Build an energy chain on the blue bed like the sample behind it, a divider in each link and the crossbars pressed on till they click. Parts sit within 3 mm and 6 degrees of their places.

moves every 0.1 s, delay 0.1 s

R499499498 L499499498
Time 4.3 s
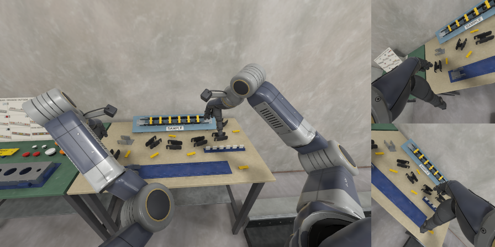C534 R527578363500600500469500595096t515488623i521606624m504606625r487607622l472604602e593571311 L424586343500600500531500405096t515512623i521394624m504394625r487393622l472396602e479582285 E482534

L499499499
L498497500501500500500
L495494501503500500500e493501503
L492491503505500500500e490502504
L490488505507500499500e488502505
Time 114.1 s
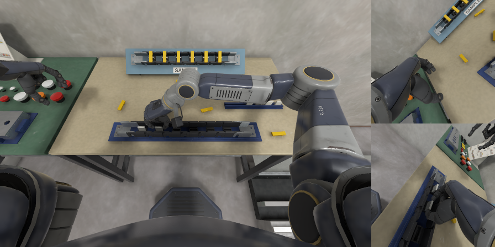C558 R473616319499600500400499502018t516524624i515570625m507543568r490542558l478540553e577561314 L391582331500600500483500402064t515493625i524414626m506414626r490460566l479460559e374568239 E500558

R530473509m500500502l500500504
R543481513t499500500m500500502r500499503e535496484
R551492517r500500502l501500502e537500480
R553498518m500500502l501500501
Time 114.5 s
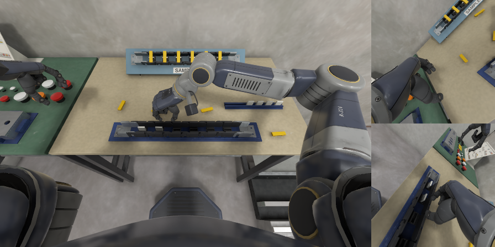C558 R485607323499600500400499502018t515524624i515571625m507543572r490540565l478539558e588558310 L391583332500600500483500402064t515493625i524414626m506414626r490460566l479460559e374568239 E500558

R554499517500499499500m500501502
R554499518e530508475
R554500518e525507476
R554500518e522505477
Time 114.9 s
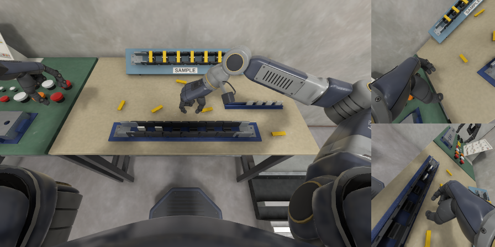C558 R508606332499600500400499501018t515523624i515570625m507543574r490540566l479539559e603561299 L391582332500600500483500402064t515493625i524414626m506414626r490460566l479460559e374568239 E500558

R554500518e519505478
R554500518e515504481
R553500517500499500500e512502484
R553500517e510501486
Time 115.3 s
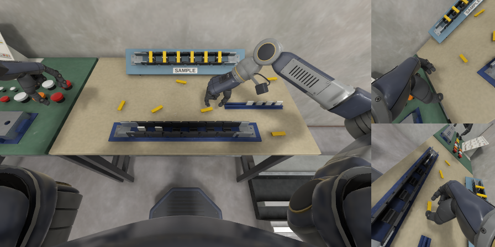C558 R535606341499600500400499501018t515523624i515570625m507544574r490540566l479539559e613565287 L391582332500600500483500402064t515493625i524414626m506414626r490460566l479460559e374568239 E500558

R554500518e506501491
R554500518500500499500e504499494
R552501517e502497498
R547503516e500497501
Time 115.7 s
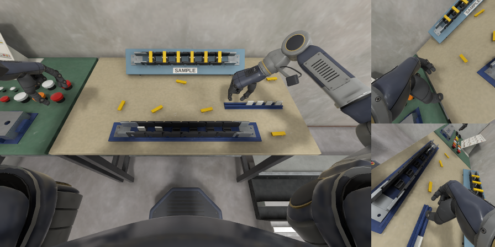C558 R555606348499600500400499500018t515523624i515570625m507544574r490540566l479539559e615565283 L391582332500600500483500402064t515493625i524414626m506414626r490460566l479460559e374568239 E500558

R539506513e498500503
R525509508e497503504
R512511504e498502502
R504507500e499501502
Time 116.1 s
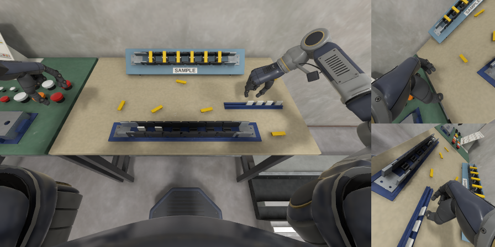C558 R572609354499600500400499500018t515523624i515570625m507544574r490540566l479539559e615565284 L391582332500600500483500402064t515493625i524414626m506414626r490460566l479460559e374568239 E500558

R501502499
hold
hold
R500504499
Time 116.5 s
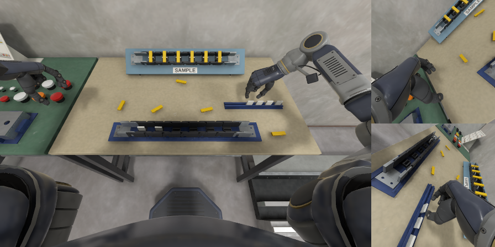C558 R573611354500600500400500500018t515523624i515570625m507544574r490540566l479539559e615565284 L391582332500600500483500402064t515493625i524414626m506414626r490460566l479460559e374568239 E500558

R499509499
R499513499
R500513499
R500511499
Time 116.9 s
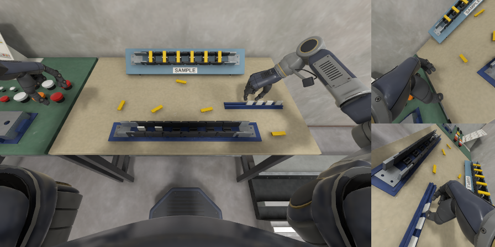C558 R573615354500600500400500500018t515523624i515570625m507544574r490540566l479539559e615567284 L391582332500600500483500402064t515493625i524414626m506414626r490460566l479460559e374568239 E500558

R500507499
R500503499
hold
hold
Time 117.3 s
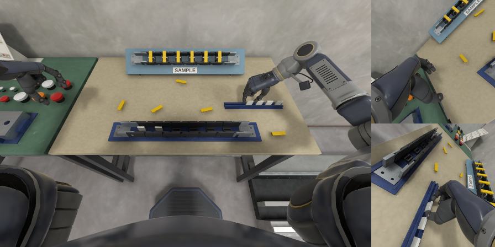C558 R573618354500600500400500500018t515523624i515570625m507544574r490540566l479539559e614569283 L391582332500600500483500402064t515493625i524414626m506414626r490460566l479460559e374568239 E500558

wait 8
R499500499t500504500i500494500
R498501499
Rt500504500i500494500
Rt500501500i500498500
R500500499t501505499i501494498m500500499r500500499l500500499
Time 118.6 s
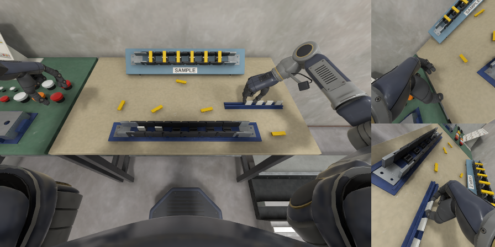C558 R572618354500600500400500500014t515526624i515566626m507544574r490540566l479539559e614569284 L391582332500600500483500402064t515493625i524414626m506414626r490460566l479460559e374568239 E500558

Rt501509498i502490497m500500497r500500497l500500497
Rt501511497i502488496
R500498499t501511497m500500497r500500497l501501497
R500491499t501512497i501489497m500500497r500500497
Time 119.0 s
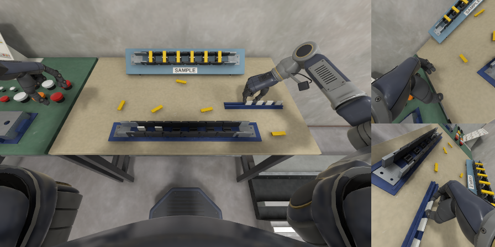C558 R572618354500600500400500500012t515527624i515565625m507544572r490540564l479539557e614569284 L391582332500600500483500402064t515493625i524414626m506414626r490460566l479460559e374568239 E500558

R499482498m500500497l501501498
R489473493m500500497r500500497l500500498e503486500
R477469488500500501500e504486498
R464477483500500502500m500500497r500501497l500500498e503493497
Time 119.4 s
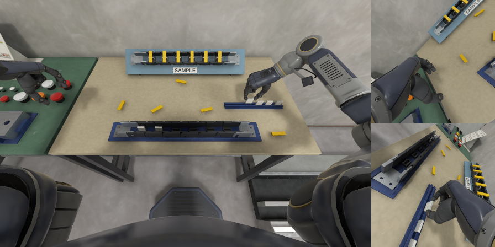C558 R569610353500600500400500500012t515527624i515565625m507544568r490540560l479540554e616565283 L391582331500600500483500402064t515493625i524414626m506414626r490460566l479460559e374568239 E500558

R454488479500500502500e501501498
R449495477500500503500m500500497r500501498l500501498e499505500
R449498477500500503500e497506503
R449500477499500503500e495503507
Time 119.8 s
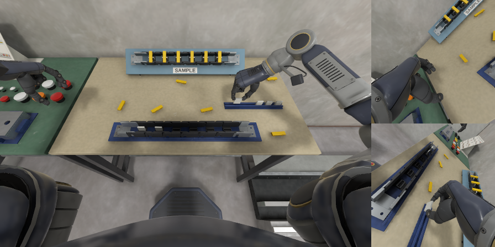C558 R548605344496600500400496500012t515527624i515565625m507544564r490541557l478541552e616566283 L391582332500600500483500402064t515493625i524414626m506414626r490460566l479460559e374568239 E500558

R449500476499500503500m500501499r500501499l500501499
R450499476500501503500
R449499477500501503500e490502514
R449500477500500503500e488499517
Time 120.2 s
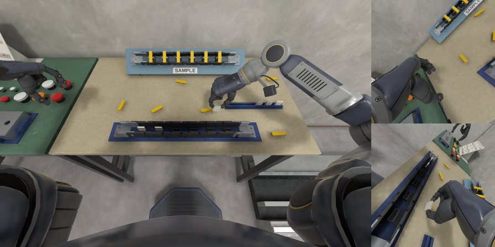C558 R528605335493600499400493501013t515527624i515565625m507545563r490542556l478542551e613567286 L391582332500600500483500402064t515493625i524414626m506414626r490460566l479460559e374568239 E500558

R449500477500500503500e484499520
R450500477500500503500e481497522
R451502477500500503500e478497523
R459509480e479500520
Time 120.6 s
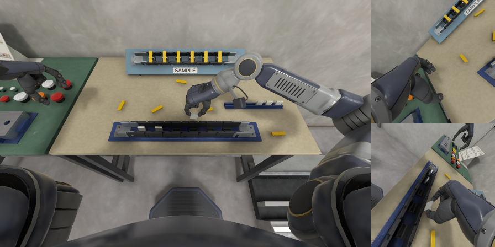C558 R505605325490599499401490501013t515527624i515565625m507545563r490542556l478542551e606565295 L391582332500600500483500402064t515493625i524414626m506414626r490460566l479460559e374568239 E500558

R470516485501500502500
R484518492
R496516497
R501510499
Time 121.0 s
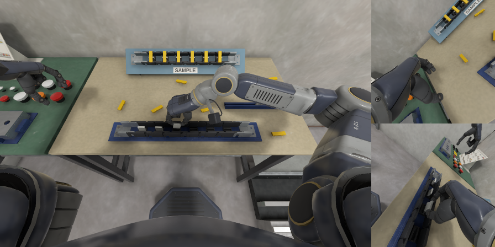C558 R492611319488599499401488501013t515527624i515565625m507545563r490542556l478542551e599567302 L391582332500600500483500402064t515493625i524414626m506414626r490460566l479460559e374568239 E500558

hold
hold
hold
R501501500
R501502501
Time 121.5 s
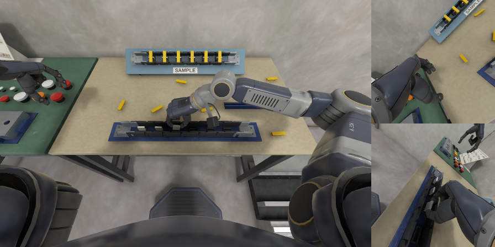C558 R491614319487599499401487501013t515527624i515565625m507545563r490542556l478542551e599569301 L391582332500600500483500402064t515493625i524414626m506414626r490460566l479460559e374568239 E500558

R501503500
R501504499
R502503499
R503501500
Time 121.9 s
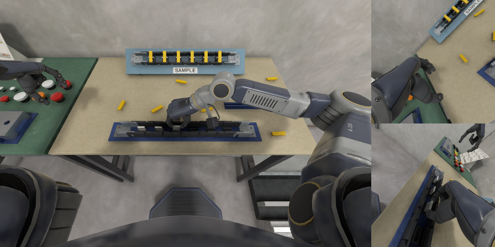C558 R491615319487599499401487501013t515527624i515565625m507545563r490542556l478542551e598569301 L391582332500600500483500402064t515493625i524414626m506414626r490460566l479460559e374568239 E500558

R501501499500499497500
R498502499500499493500
R497503499500500492500e487483513
R497503499500501493500
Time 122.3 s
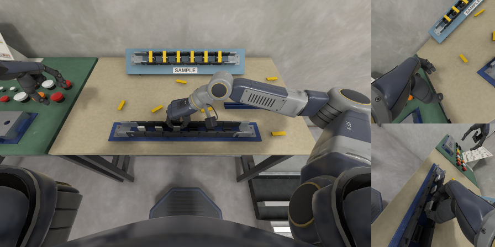C558 R491616320492600499400492500013t515527624i515565625m507545563r490542556l478542551e596568303 L391582332500600500483500402064t515493625i524414626m506414626r490460566l479460559e374568239 E500558

R498501499500500496500
hold
hold
hold
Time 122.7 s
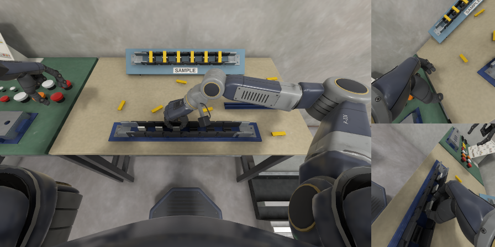C558 R491617319499600499400499500013t515527624i515565625m507545563r490542556l478542551e593564306 L391582332500600500483500402064t515493625i524414626m506414626r490460566l479460559e374568239 E500558

hold
R501500499t500506499i501495499
R501501499t500499500i500499500
R501501499t500498500i500501500
Rt500497500i500503500
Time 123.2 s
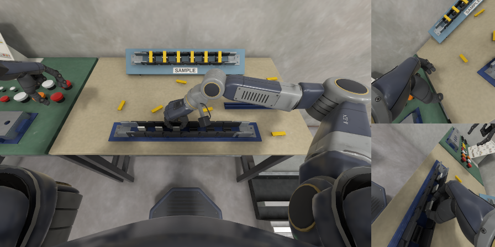C558 R491617319499600499400499500014t515526624i515565625m507545563r490542556l478542551e593564306 L391582332500600500483500402064t515493625i524414626m506414626r490460566l479460559e374568239 E500558

hold
hold
Ri500502500m500499505r500499502l500498504
Rm500498507r500498506l500499503
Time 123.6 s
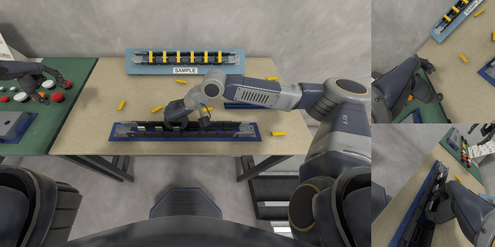C558 R491617319499600499400499500018t515523624i515568625m507545563r490542556l478542551e593564306 L391582332500600500483500402064t515493625i524414626m506414626r490460566l479460559e374568239 E500558

Rm499498507r500500505l501498506
R502500499m499500506r500500503l501500503
Rm500500502r500500502l500500503
Rm500500502r500500502l500500502
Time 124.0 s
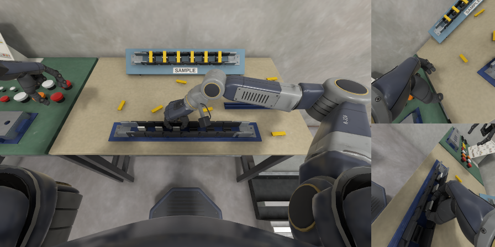C558 R491618319499600499400499500018t515523624i515570625m506543572r490541562l479540556e593564306 L391582332500600500483500402064t515493625i524414626m506414626r490460566l479460559e374568239 E500558

Rm500501502
Rm500501502r500500502
R501494499l500500501
R501486499r500500502
R510478502r500499501
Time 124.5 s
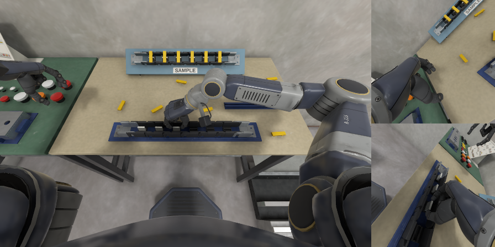C558 R491616319499600499400499500019t515523624i515570625m506544574r490541565l478540559e593564306 L391582332500600500483500402064t515493625i524414626m506414626r490460566l479460559e374568239 E500558

R526474508l501499501
R541478514e527494480
R551488517500500500500e531499474
R555496520e529505472
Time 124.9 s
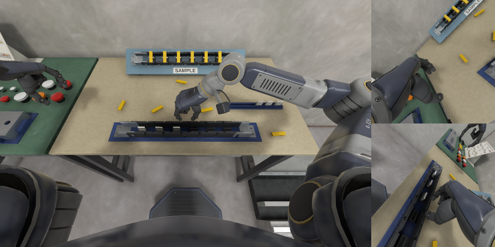C558 R504607324499600499400499500019t515523624i515570625m506544574r490540566l479539560e601561301 L391583332500600500483500402064t515493625i524414626m506414626r490460566l479460559e374568239 E500558

R556499520500500499500e524509473
R556500520e520506475
R556500520e517504477
R556500520e513503481
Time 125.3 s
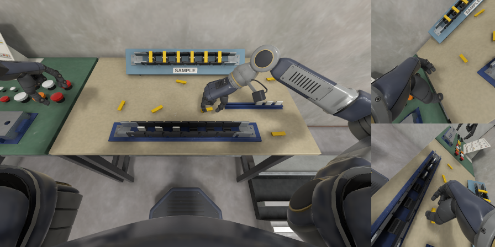C558 R528606333499600500400499500019t515523624i515570625m506544574r490540566l479539560e612564288 L391582332500600500483500402064t515493625i524414626m506414626r490460566l479460559e374568239 E500558

R556500520e510503484
R556500520e507499489
R555500520e505497492
R555500520e502498497
